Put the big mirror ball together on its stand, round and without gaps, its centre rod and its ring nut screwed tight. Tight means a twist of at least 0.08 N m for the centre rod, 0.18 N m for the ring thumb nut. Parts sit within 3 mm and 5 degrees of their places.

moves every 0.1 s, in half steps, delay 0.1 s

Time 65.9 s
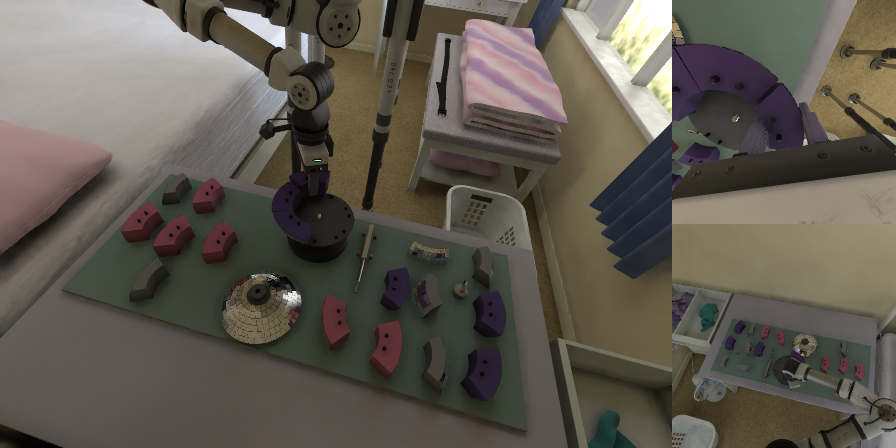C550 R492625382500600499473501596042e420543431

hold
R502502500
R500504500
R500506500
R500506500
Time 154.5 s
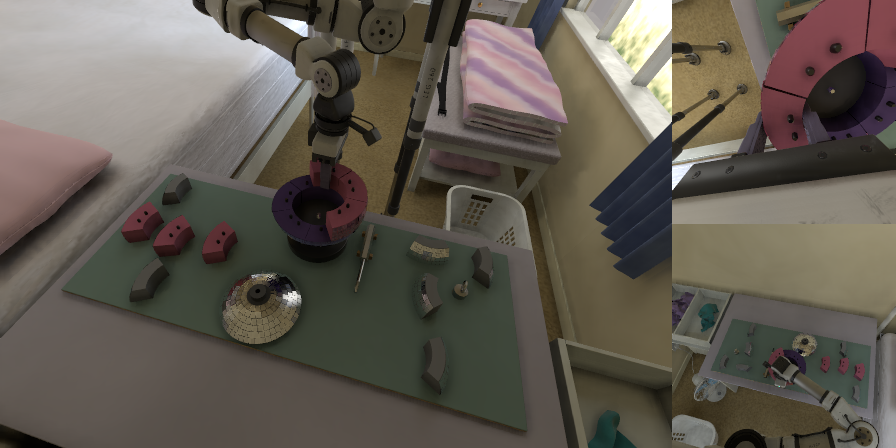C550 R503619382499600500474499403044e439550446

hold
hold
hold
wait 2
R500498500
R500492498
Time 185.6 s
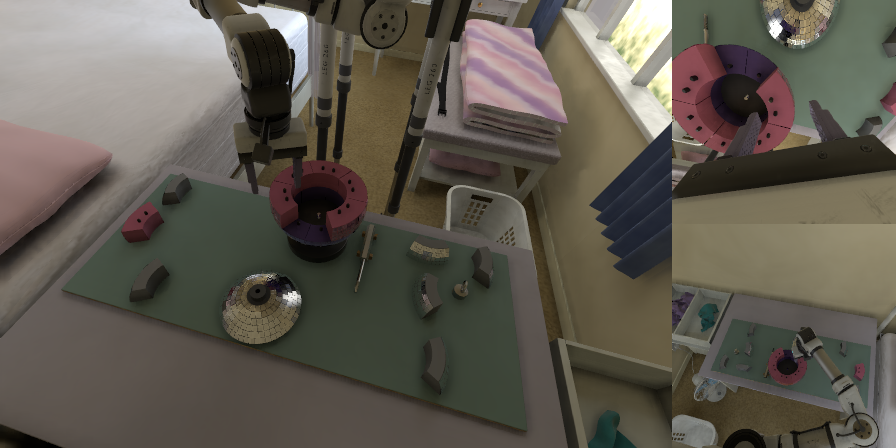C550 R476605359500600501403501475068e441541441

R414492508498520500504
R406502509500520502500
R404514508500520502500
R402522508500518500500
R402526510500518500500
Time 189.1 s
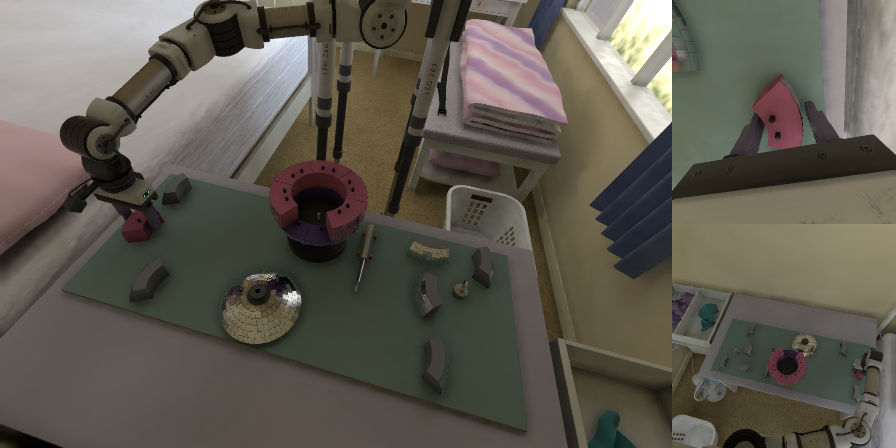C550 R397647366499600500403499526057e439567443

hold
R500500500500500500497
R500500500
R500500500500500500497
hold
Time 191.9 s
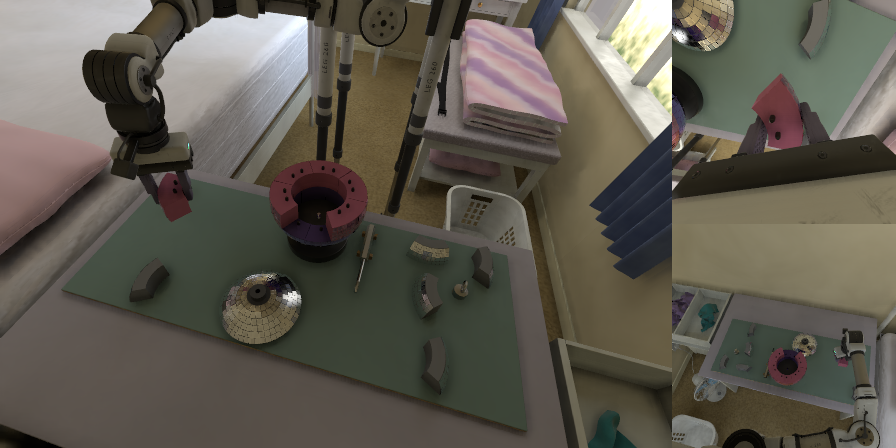C550 R430613356500600499404500471044e439550446

R579464477500462500500
R581462477500462500500
R583462476502462500500
R583464474502462500500
R581474473500462498500
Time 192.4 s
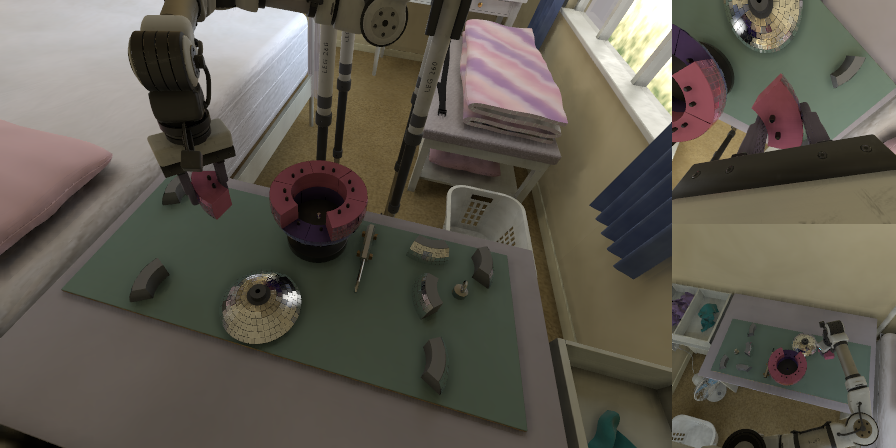C550 R451604350499600500419499441044e440544441

R579484473500462498500
R577492473500462500500
R577496475500460500500
R577496475500460498500
R577496477500462498500
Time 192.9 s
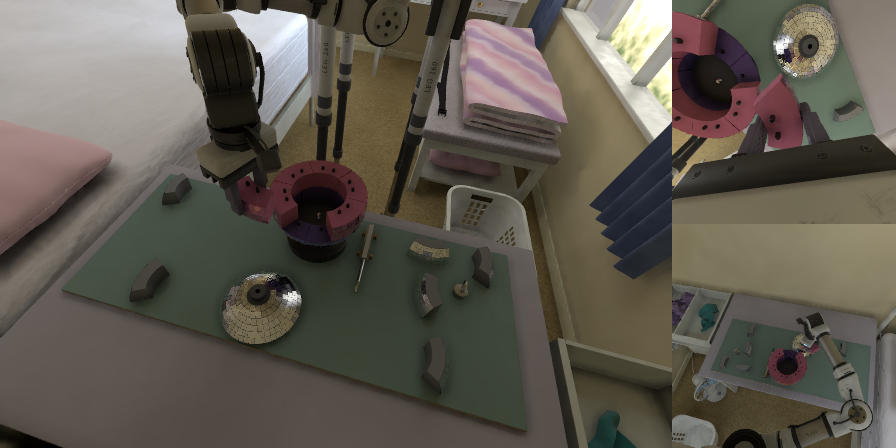C550 R470601343500600500444500417044e443542431

R579498477500462500500
R577504477498464500500
R564524481498470498500
R547544490500478498500
R526550500500486500500
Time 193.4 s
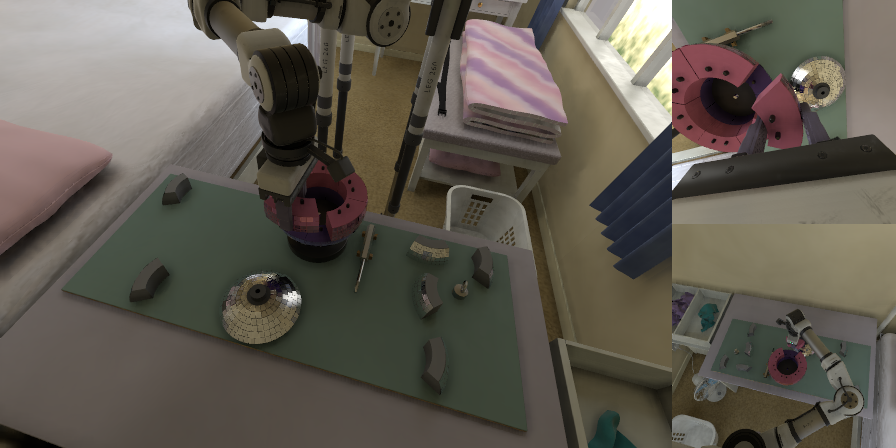C550 R488603338501600499471499404044e447543420

R513544506500494500500
R506530511
R505518517
R505510519
R504506522
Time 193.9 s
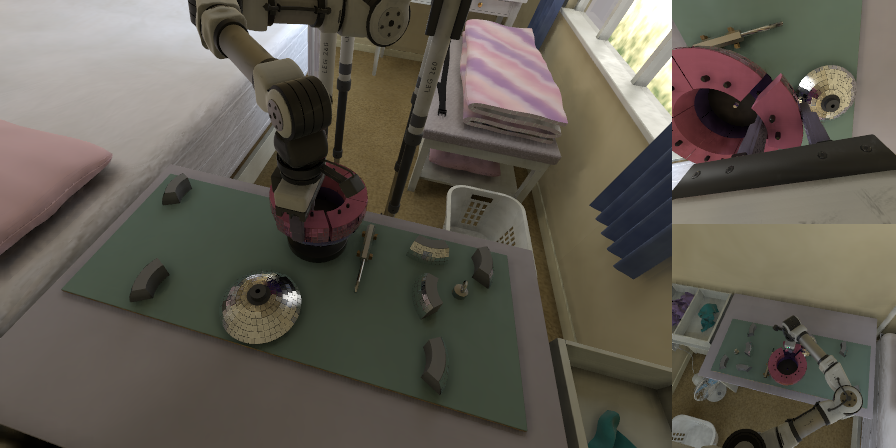C550 R491612340501600499475499403044e447548419

R503506520e494510513
R503506516
R504506510
R501504506
R501506504
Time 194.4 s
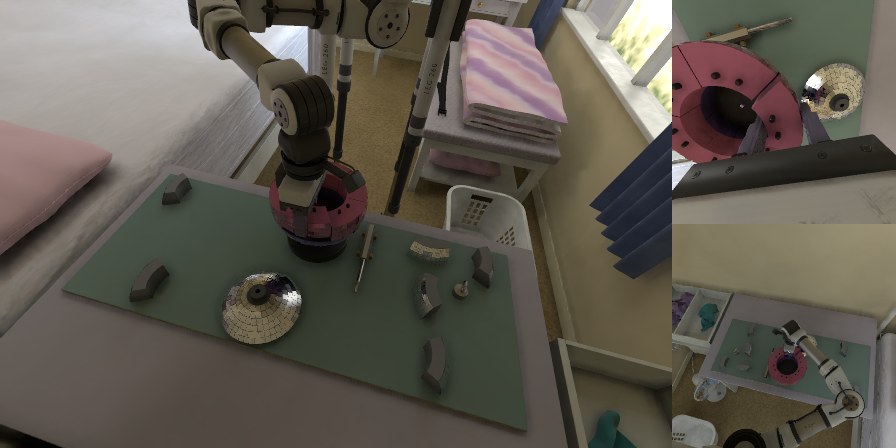C550 R492613344501600499475499403044e445550422

R500506502
R500504500
R500504498
hold
hold
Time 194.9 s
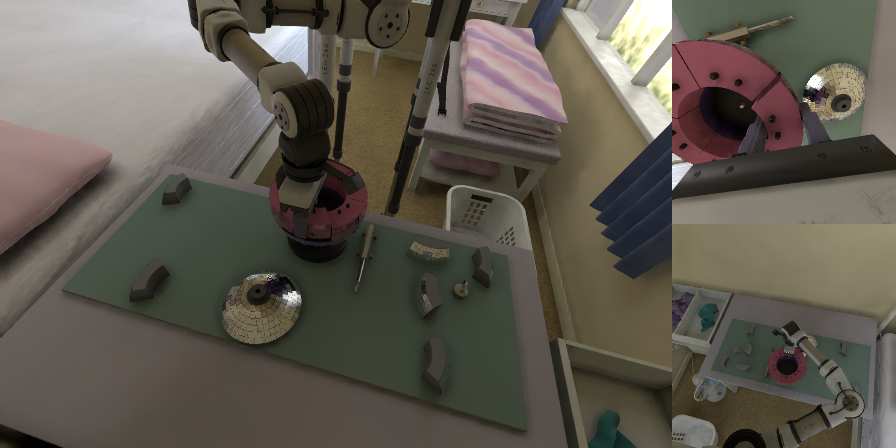C550 R492614344501600499475500403044e445550422

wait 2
R501500504
R501502506500500502500
R501504506
R500504502
R500504502
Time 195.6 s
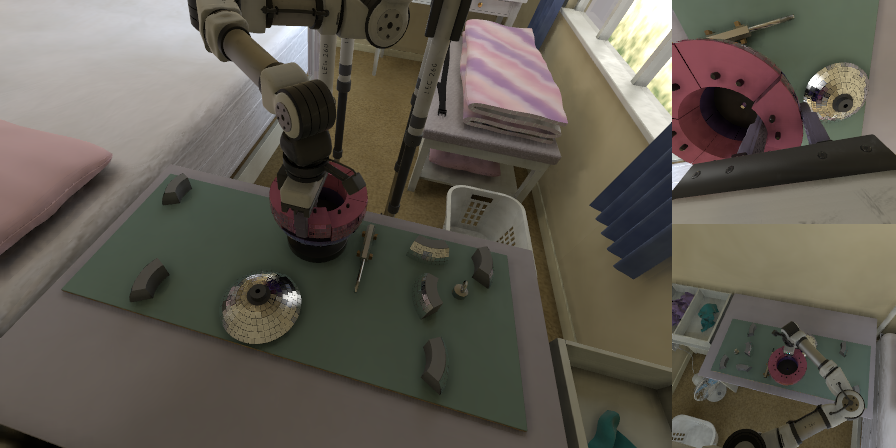C550 R493615345500600499475499403044e445550422

R500504500
R500506500
R500506500
R500506502
R502504502
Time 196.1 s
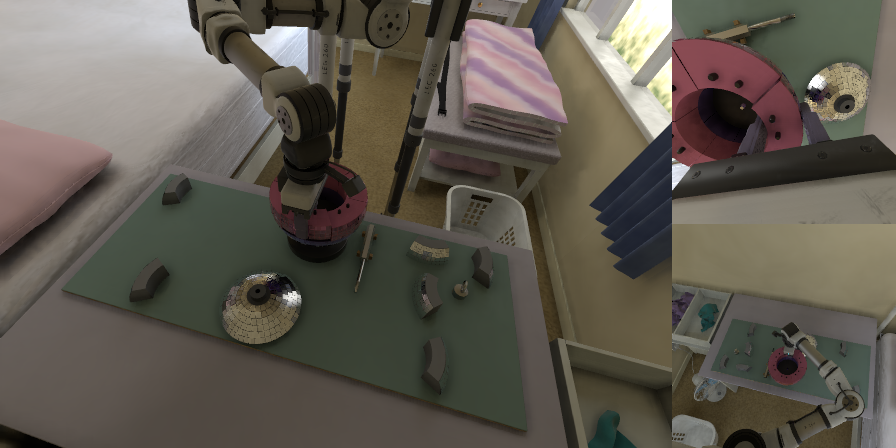C550 R493616345500600499475499403044e445551422

R502506500
R500506500
R500506500
R500504500
hold
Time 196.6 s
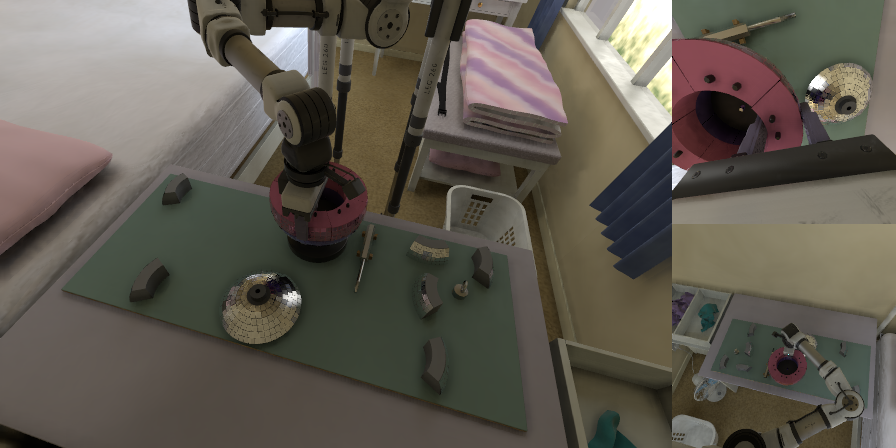C550 R493618345500600499475499403044e445551422

R500502500
R500504500
hold
hold
hold
hold
R500500500
hold
hold
hold
R500500500500500500524
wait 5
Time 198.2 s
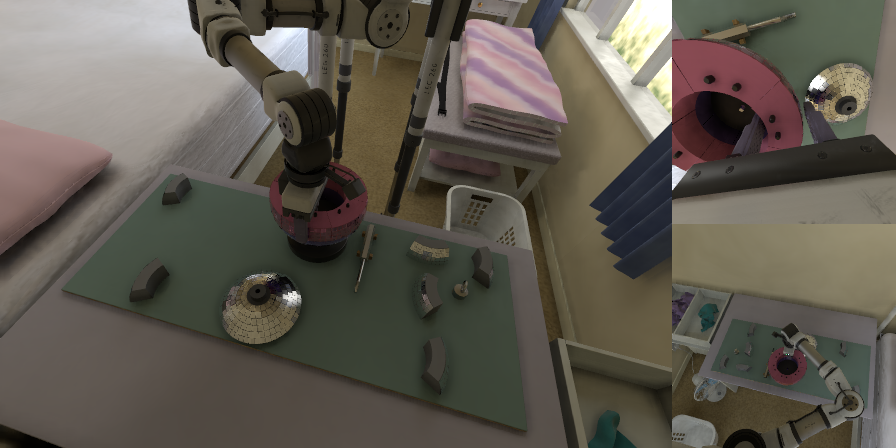C550 R493618345500600499475499403061e445551422

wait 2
R500498500
R498492500
R498484500
R500474500
R502468500
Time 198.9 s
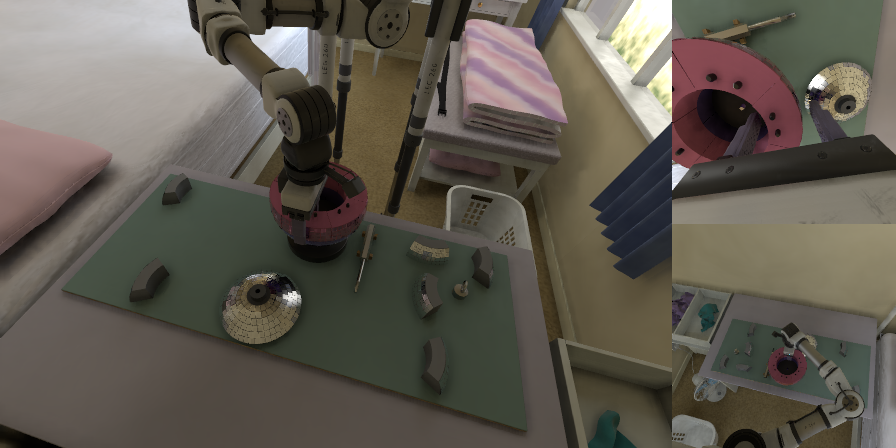C550 R492616345500600500475499403068e445551422

R502464500
R502462500
R500462500
R498470500
R498482500
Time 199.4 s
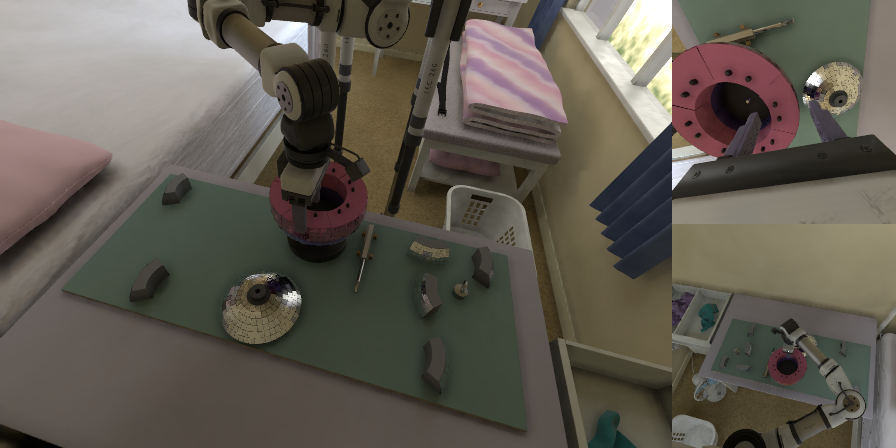C550 R493607345500600499475499403068e445546422

hold
hold
hold
R486500498500510500500
R469496495500520500505
R450492490500530500500
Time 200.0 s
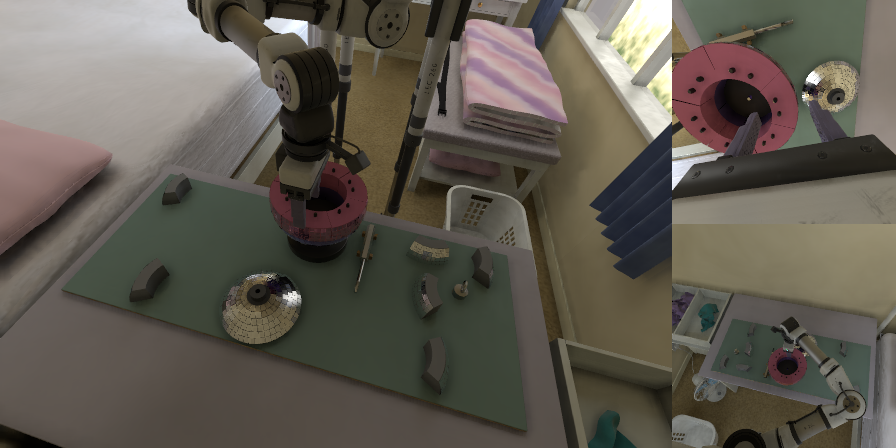C550 R492605345500600499473499404068e445545423

R439490488500536498500
R435492486502538498500
R435494488502538500500
R437496486500538502500
R437498484500540500500
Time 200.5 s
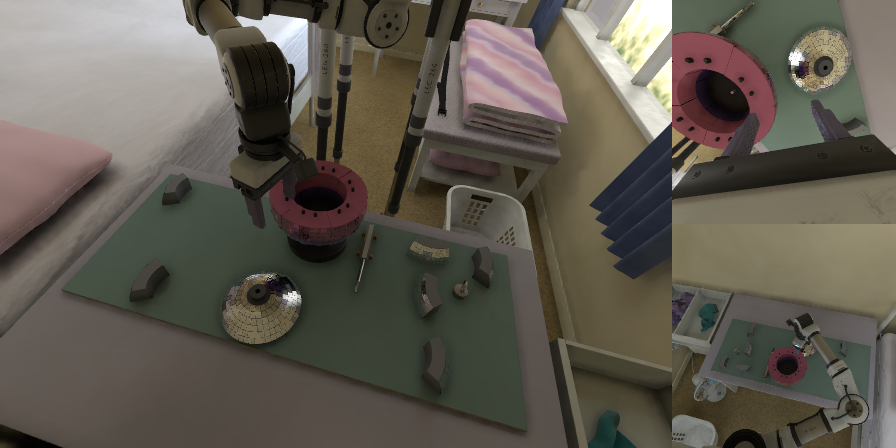C550 R477603343501600500446501416073e444544427

R435506484500540500500
R431516485500540500503
R429526485498540502500
R426530484498540502500
R424532484500538500497
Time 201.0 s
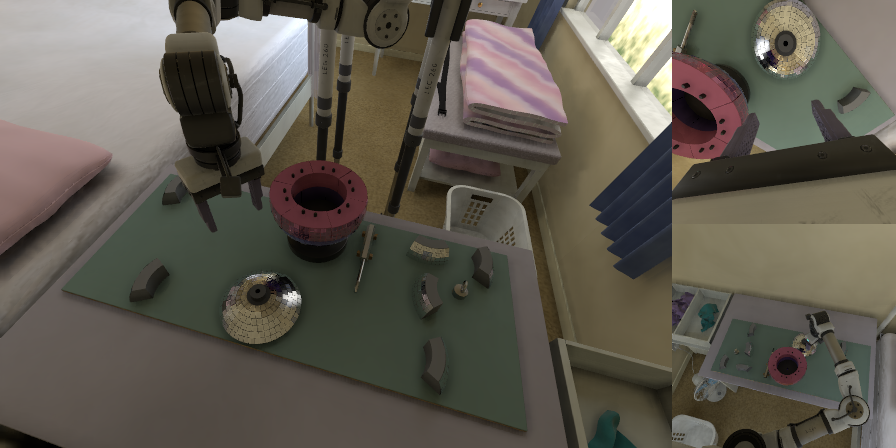C550 R461606339501600500420501440076e444545428

R424532484500538500500
R428532483500538500500
R433530485500540502500
R433530489500540500500
R430532493498540502500
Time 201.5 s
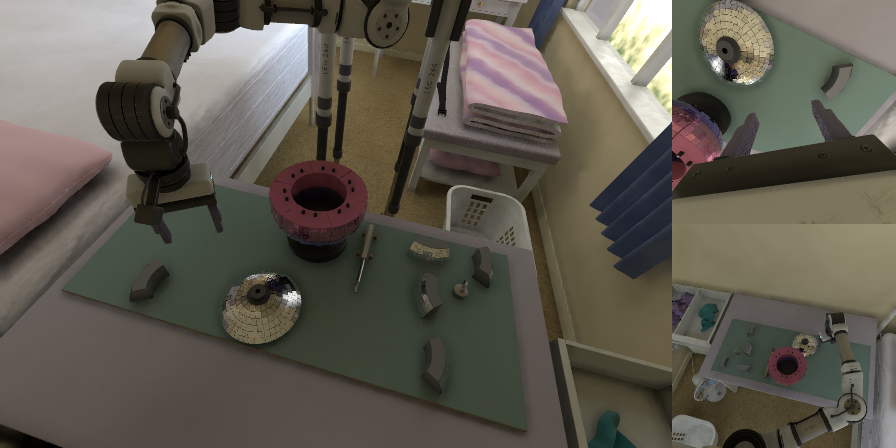C550 R442614335501600500404501470073e444550425

R428532492498538502500
R427532486500538500500
R426532484500540500500
R427534486500540500503
R433540489498536502500
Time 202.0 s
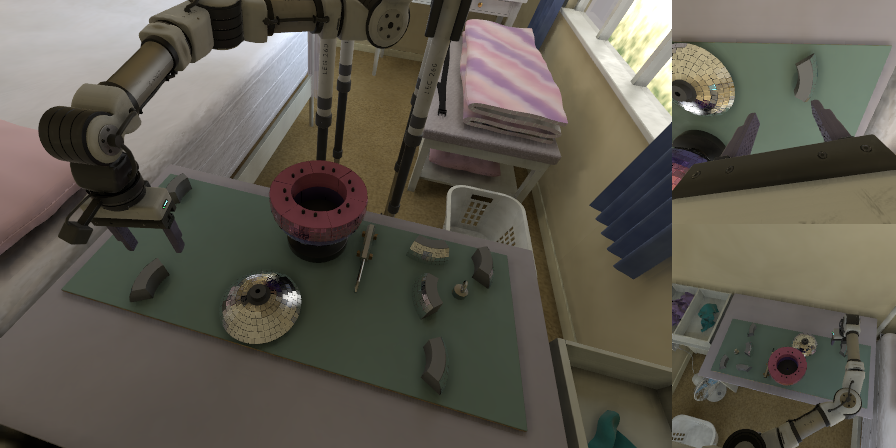C550 R424622332501600500400501505073e446555419

R443546489498530502500
R466548493500518502497
R487544496
R500536500
R500528500
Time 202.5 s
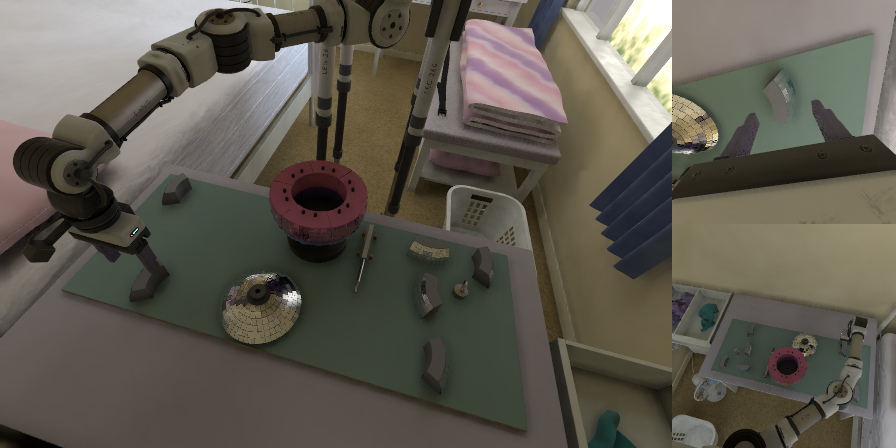C550 R413633330501600500403500526073e450562411

R502526500
R502526500
R502526500
R500526500500500500497
R500530500
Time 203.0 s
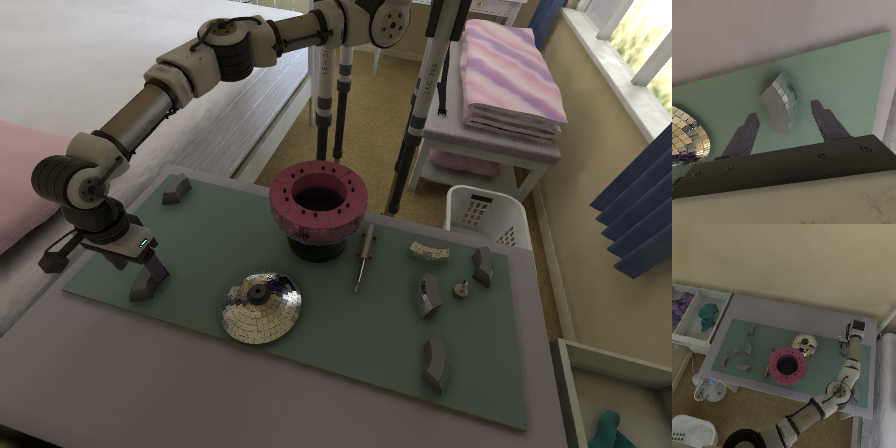C550 R413640330500600500403500526073e450566411

R500532500
R502526500500500500497
R502520500
R500514500498500500497
R500510500
